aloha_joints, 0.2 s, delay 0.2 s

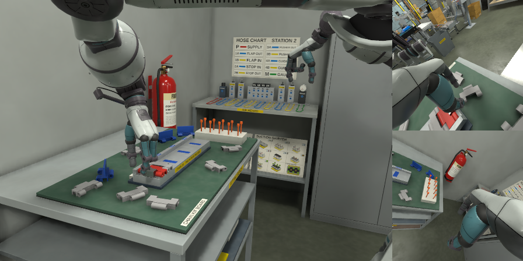R joints 8 65 16 134 52 -93 35, 489 -449 317, -4 -11 -99, 99 -11 -3, 52, tips 22 5 153, 21 102 154, 8 55 93. L joints 103 46 -120 93 109 -88 -139, 570 320 101, 9 8 -99, 100 -3 9, 20, tips 21 -30 153, 22 -86 155, 9 -54 93. Torso joints 552. Base. Camera -131 793 424, 68 -69 -25, -71 -71 2
[1.791, 0.807, -2.092, 1.625, 1.906, -1.539, -2.419, 0.17, 0.021, -0.030, 0.153, 0.022, -0.086, 0.155, 0.009, -0.054, 0.093, 0.143, 1.134, 0.285, 2.345, 0.913, -1.617, 0.603, 0.44, 0.022, 0.005, 0.153, 0.021, 0.102, 0.154, 0.008, 0.055, 0.093, 0.552, 0.000, 0.000, 0.000]

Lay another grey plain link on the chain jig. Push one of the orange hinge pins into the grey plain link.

[1.793, 0.805, -2.118, 1.622, 1.838, -1.605, -2.639, 0.17, 0.021, -0.029, 0.153, 0.022, -0.087, 0.155, 0.009, -0.054, 0.093, 0.476, 1.168, -0.160, 2.278, 0.790, -1.612, 0.749, 0.23, 0.022, 0.024, 0.153, 0.023, 0.084, 0.154, 0.008, 0.055, 0.093, 0.552, 0.000, 0.000, 0.000]
